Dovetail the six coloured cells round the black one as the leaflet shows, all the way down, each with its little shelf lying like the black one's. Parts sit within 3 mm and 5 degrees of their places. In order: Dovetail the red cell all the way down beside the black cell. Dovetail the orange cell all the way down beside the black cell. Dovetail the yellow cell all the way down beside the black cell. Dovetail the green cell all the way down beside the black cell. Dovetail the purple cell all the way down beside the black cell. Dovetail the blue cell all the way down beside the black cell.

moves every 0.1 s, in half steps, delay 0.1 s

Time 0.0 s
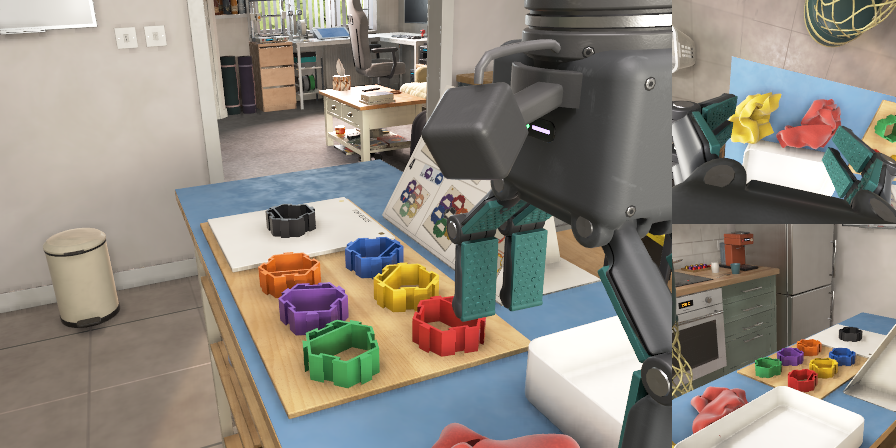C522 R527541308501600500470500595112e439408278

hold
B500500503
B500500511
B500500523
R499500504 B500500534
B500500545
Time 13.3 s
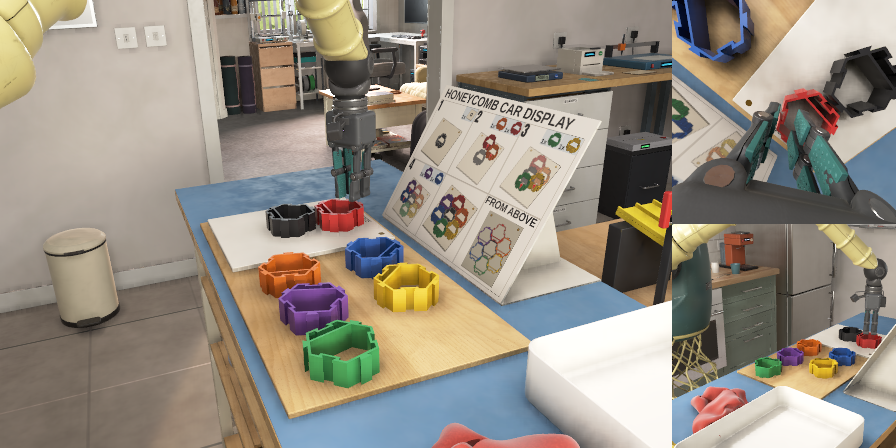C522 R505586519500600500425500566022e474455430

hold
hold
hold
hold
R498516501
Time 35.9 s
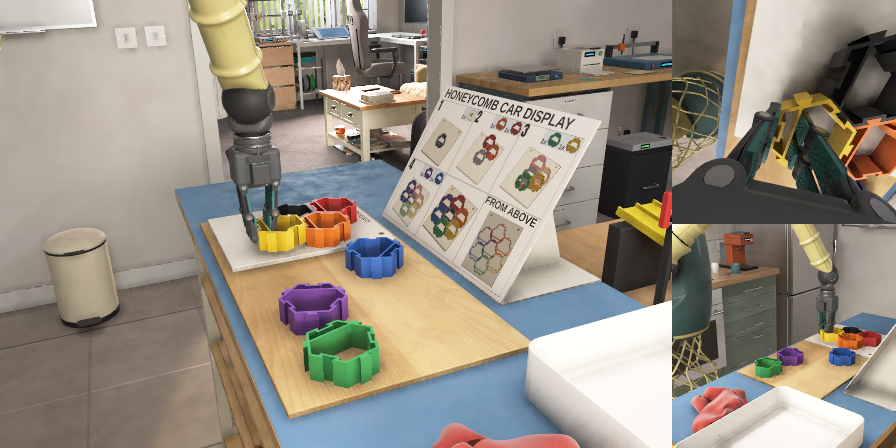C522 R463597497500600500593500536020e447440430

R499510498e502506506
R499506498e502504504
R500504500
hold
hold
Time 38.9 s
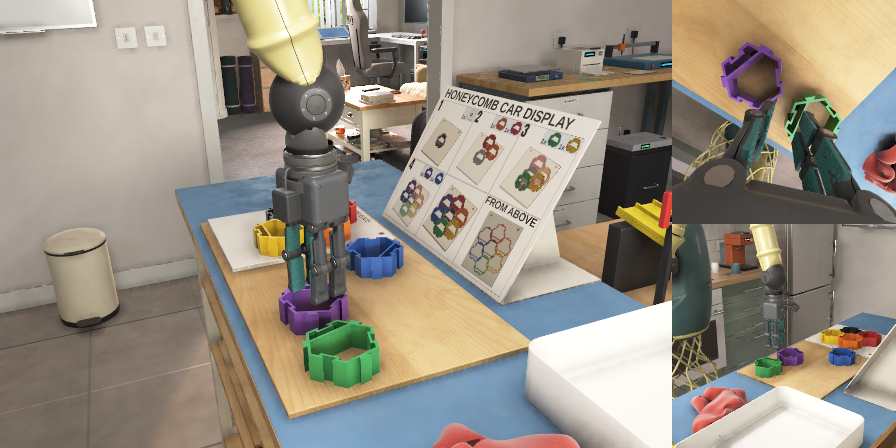C522 R492586419500600501563501423034e451417402

Re510508509
hold
hold
hold
hold
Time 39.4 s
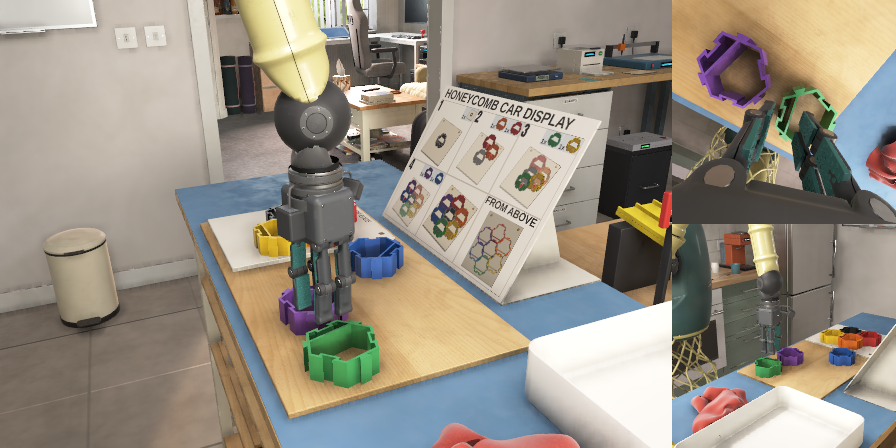C522 R493589416500600500560500420034e455419403

R503518501
R504538500
R504550500
R503548501
R498536501
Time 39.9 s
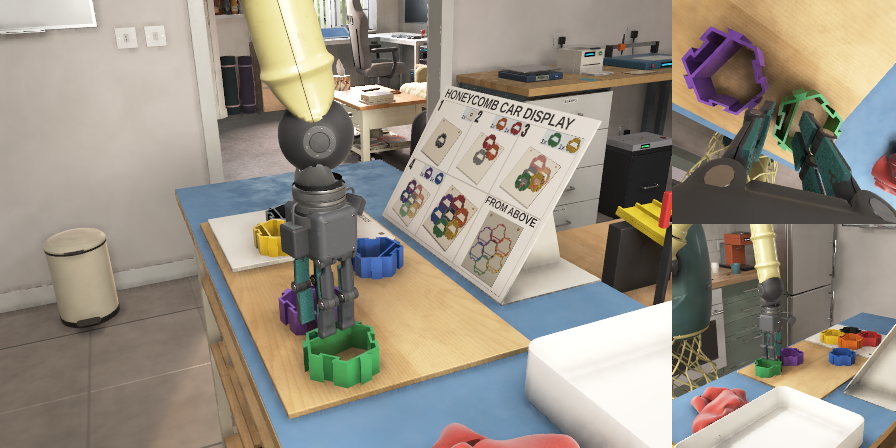C522 R494596416500600500560500420034e462423405

R497522499500500500500e518520512
R497512499e504510509
Re502504504
R500500500
R500498500500500500466
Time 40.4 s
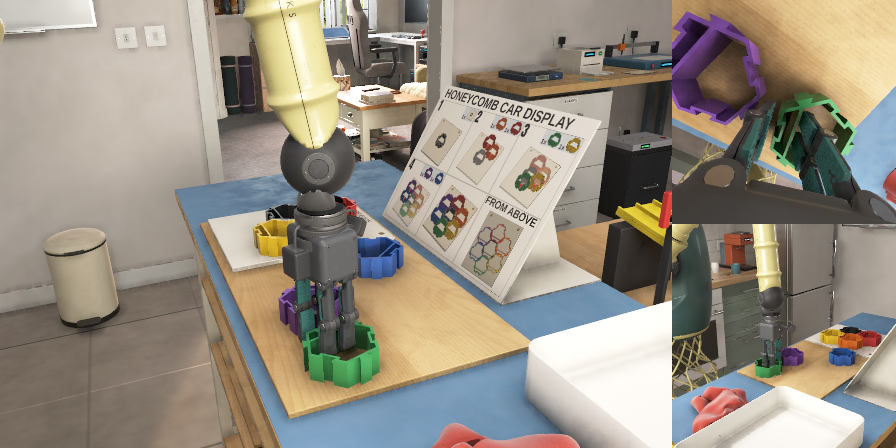C522 R494602416500600500560500420034e467428408

hold
hold
R500500500
hold
hold
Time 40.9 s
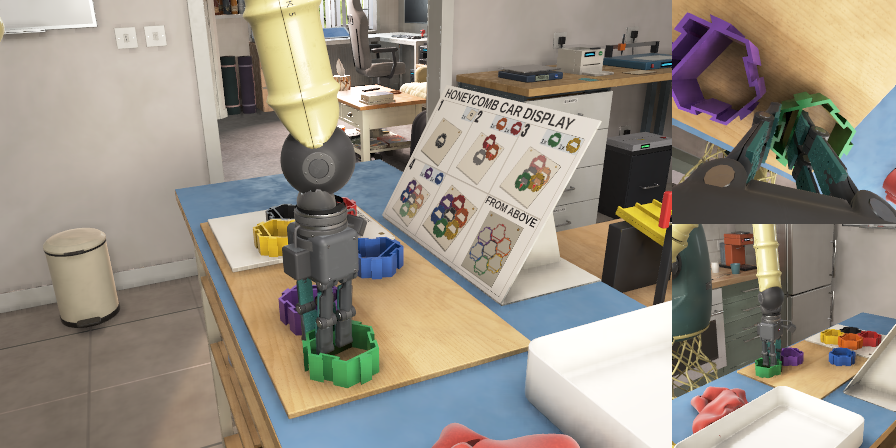C522 R494602416500600500560500420020e467427408

R500474500
R497446503
R490426517500494500500e403456495
R480422535500488500500e387460500
R468440563498478501500e394476510
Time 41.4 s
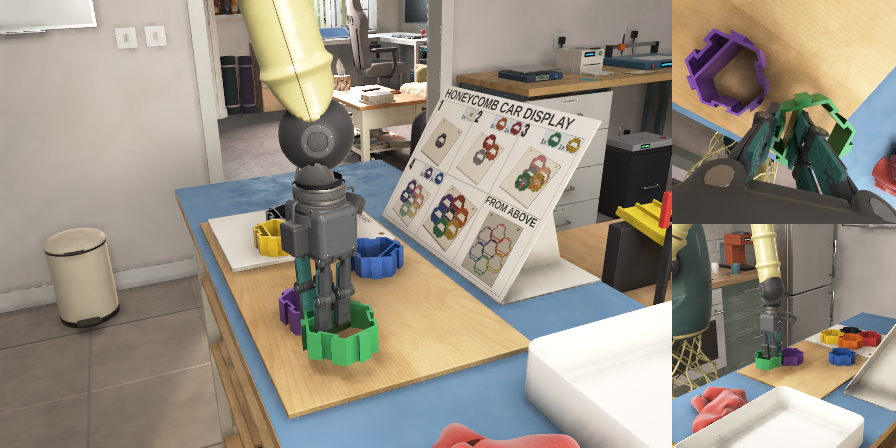C522 R493592417500600500561500421020e455421407

R456466588498470501500e428490509
R452486598500466500500e463498509
R450496599503462501500e490502506
R448500598501460502500e510504502
R449502600501458502500e513508505
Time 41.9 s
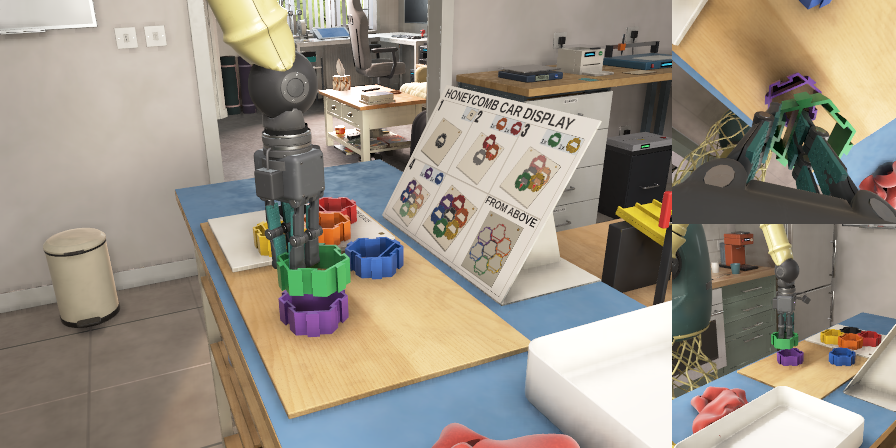C522 R482583439501600499580499441020e437418410

R449500602503456501500e515512511
R447500602503454501500e519514514
R447500600501454502500e520518517
R449502600501454502500e520522522
R449500601503456501500e517524525
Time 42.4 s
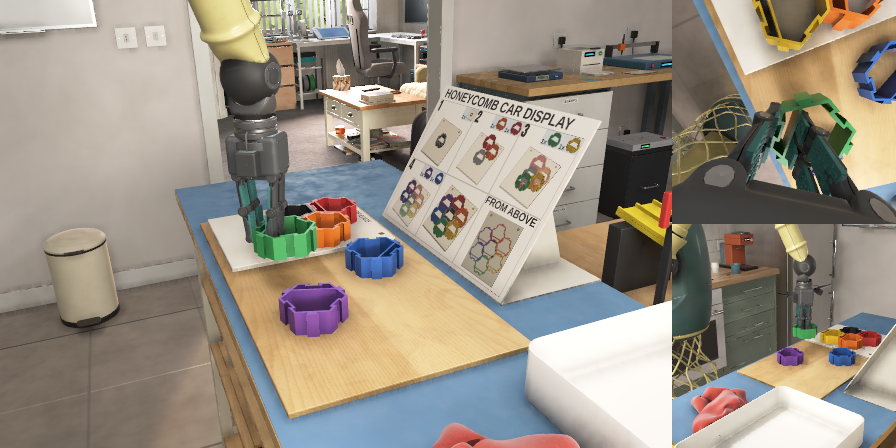C522 R468583466500600499598499478020e439422414

R447500602503458501500e519528529
R449500600501460502500e515532531
R450502597501462502500e514536533
R454504591503466501500e506536534
R456506581503472501500e508536534
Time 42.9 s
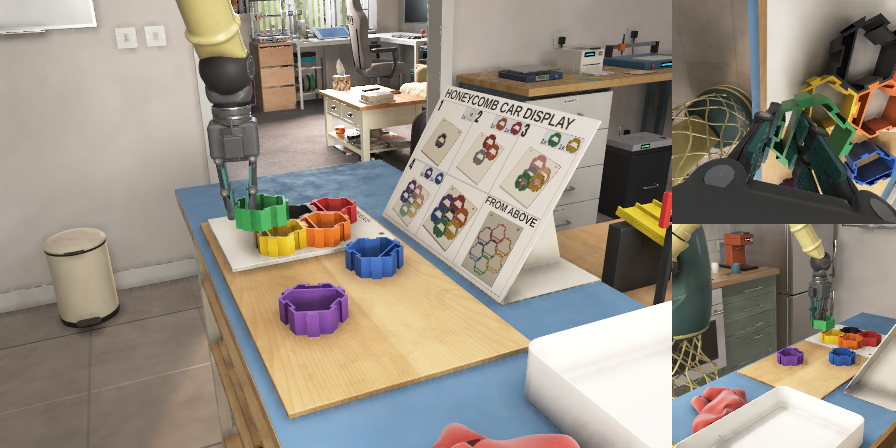C522 R455583493500600499599500517020e442430422

R464510565502478499500e511534530
R475514549502484499500e505530528
R483516533501490502500e500524522
R490516517501494502500e500518515
Re500508506
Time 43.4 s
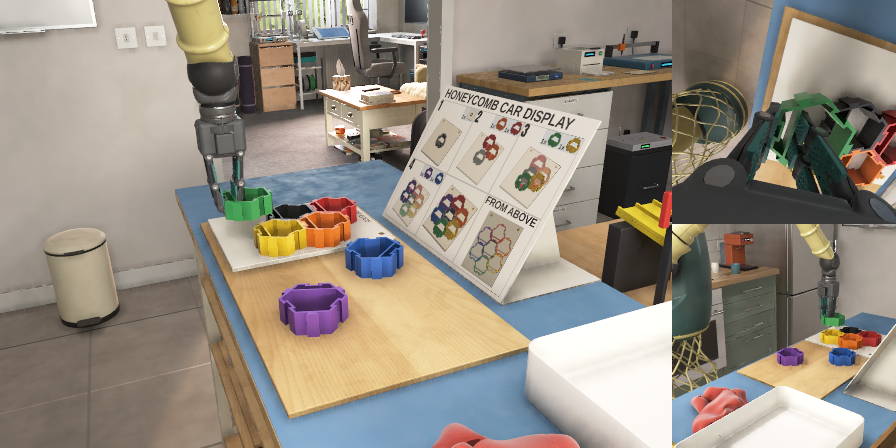C522 R446586509500600499594500535020e443439430

R500502500
hold
hold
hold
R497504497
R497506497
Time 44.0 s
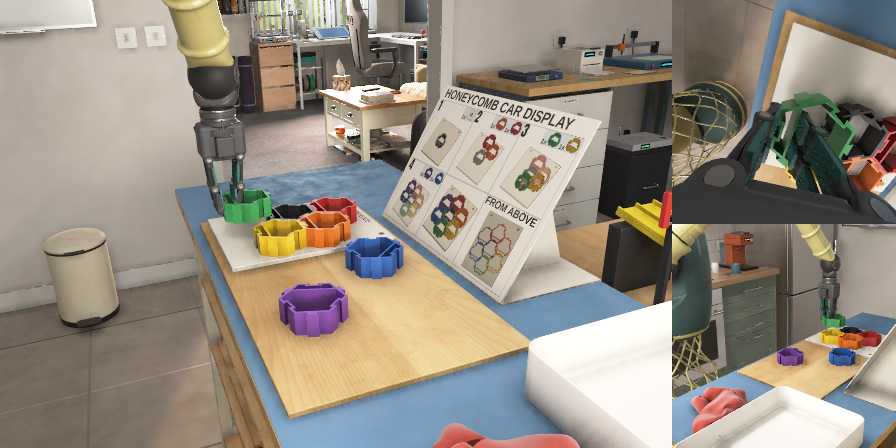C522 R446588510500600500593500536020e444440431

R497508499
R500506500
R499506498
R499506498
R500506500
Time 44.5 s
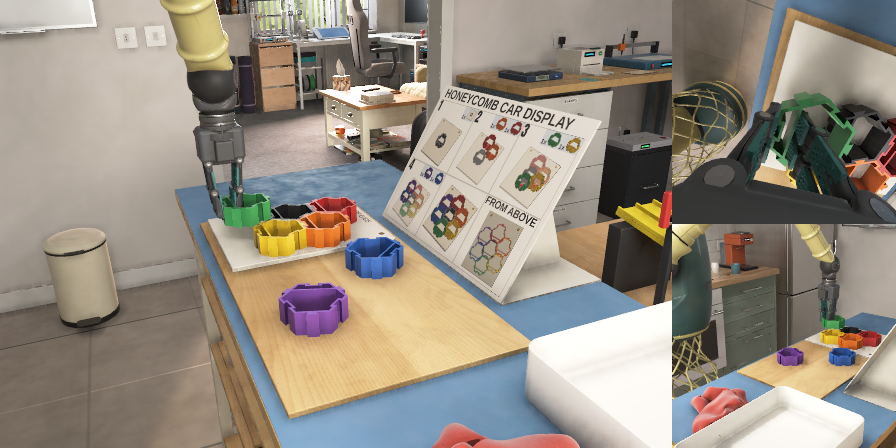C522 R445590510500600500593500536020e443441432

R503508501
R502508499500500500500
R500510500
R500510500
R500510500
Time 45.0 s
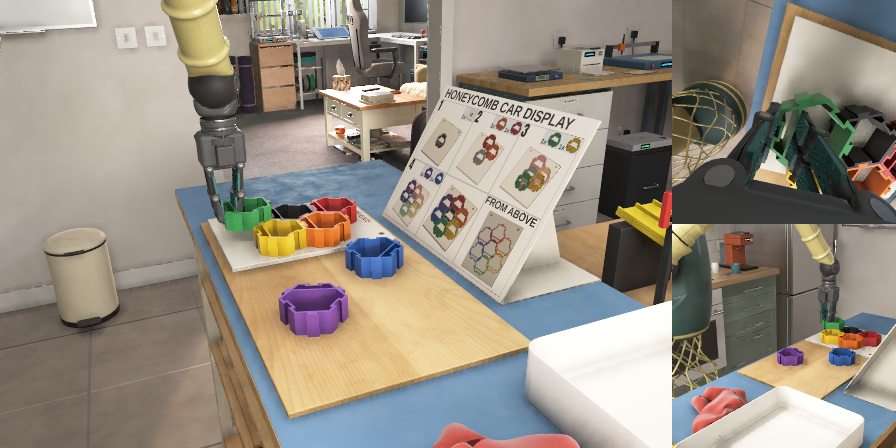C522 R446592510500600500593500536020e443442433

R500510500e510506502
R499510498e516508502
R499510498e512508504
R500512500e504508505
R498512501e500508506
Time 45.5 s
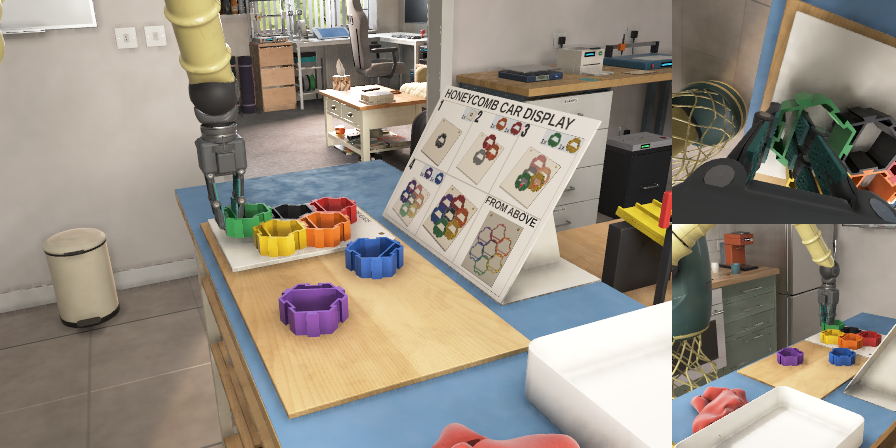C522 R446595510500600500593500536020e445444434

R500510500
R500510500
R500510500
R500510500
R500508500
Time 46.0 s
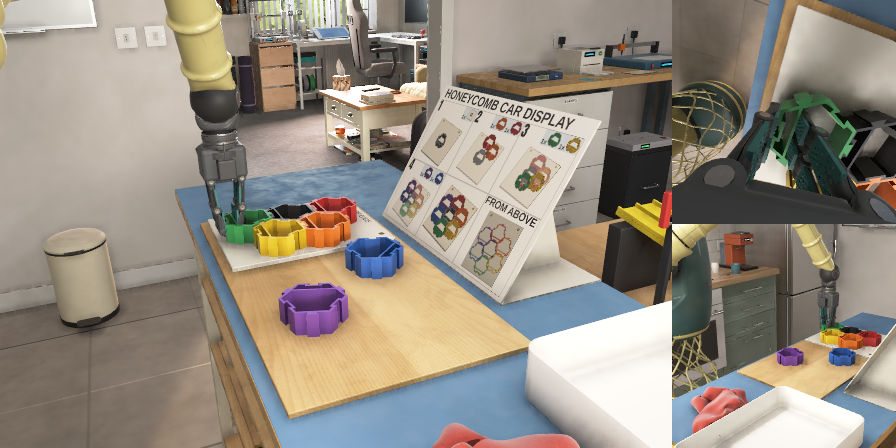C522 R446598510500600500593500536020e446446436

hold
hold
R499502498500500500514
R499502498500500500513
hold
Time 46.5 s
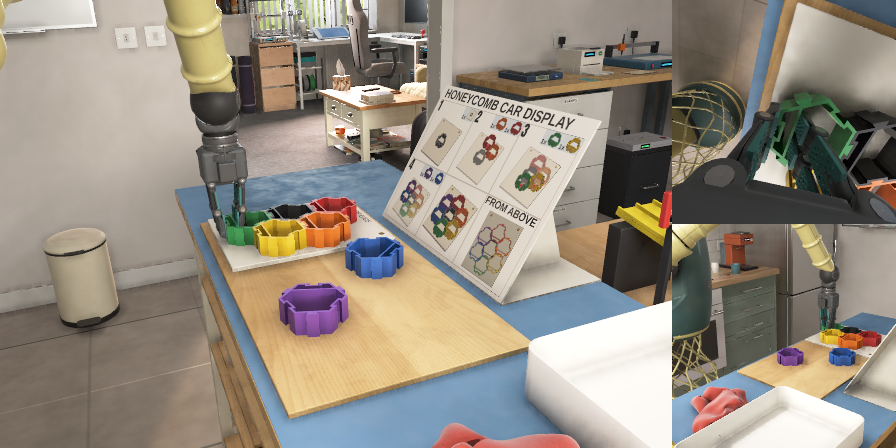C522 R446599510500600500593500536020e445447436

hold
R498486501
R498462501
R507442491500494500500
R521432472500484500500e529450451
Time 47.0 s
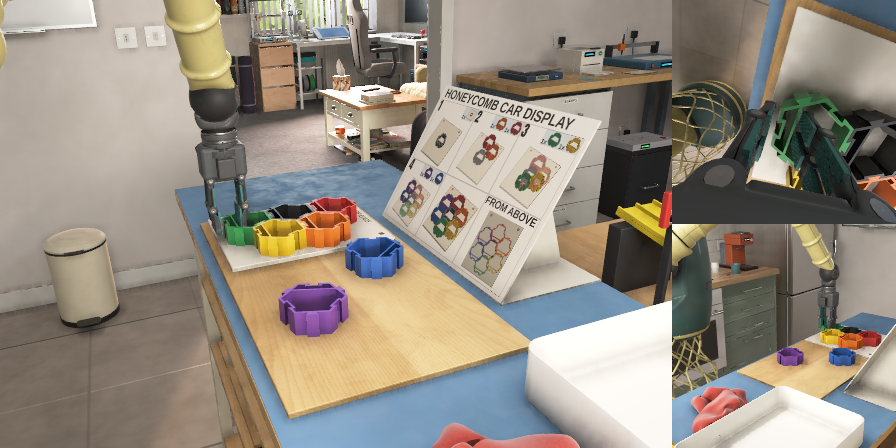C522 R446596510500600500593500536033e445445435

R538442447500474500500e549450440
R552464428500464500500e564458436
R558484417498456501504e574468439
R561496412498452501500
R562498411498450501500
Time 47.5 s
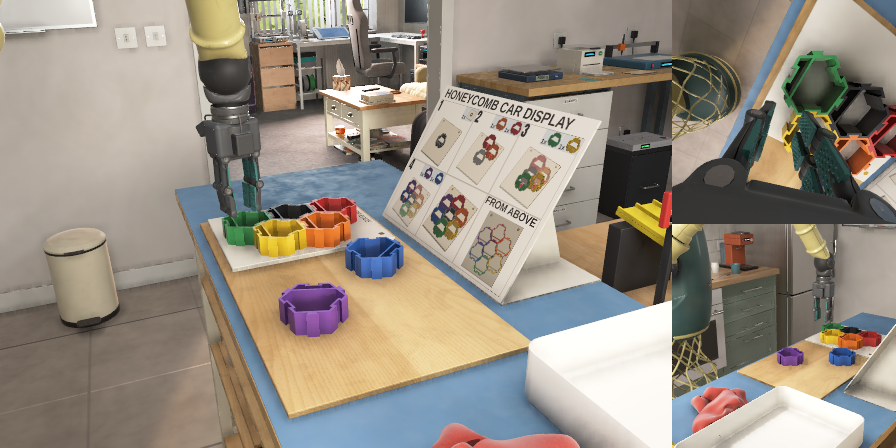C522 R456584495501600500580499560036e458433419

R561500412498448501500e581486434
R562500411500446500500e585490428
R563500413500446500500
R561500412498448501503
R559500412498450501503e573498422
